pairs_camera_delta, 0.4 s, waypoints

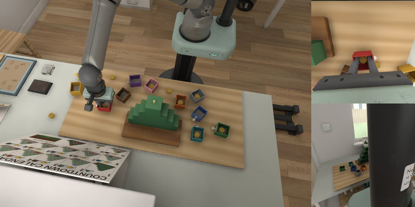R -227 5 852, -2 46 89, -100 -9 2, 27. Base. Camera 819, 2 -46 -89

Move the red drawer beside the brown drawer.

position x=+46 y=+15 z=+13 rotation rx=-0.2 ry=+7.0 rz=+13.3 grip=+3 | base forward=+0 left=+0 turn_left=+0.0
